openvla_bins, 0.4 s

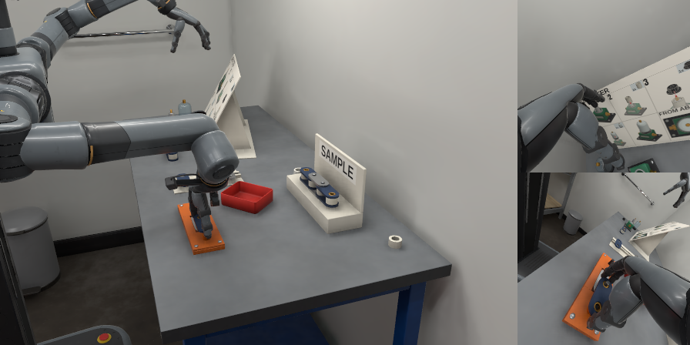R -124 108 1037, 2 91 42, -31 -39 87, 77, tips 17 1 124, 28 94 125, 6 95 125, -13 42 57. L -231 -423 1571, 3 91 40, -91 19 -37, 96, tips 17 13 122, 29 -106 123, 6 -107 125, -18 -107 121. Base. Camera 560, -2 -92 -40

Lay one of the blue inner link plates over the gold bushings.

128 138 133 128 128 128 165 128 128 128 128 128 128 128 128 128 128 128 128 128 128 128 128 128 128 255 128 128 128 128 128 128 128 128 128 128 128 128 128 128 128
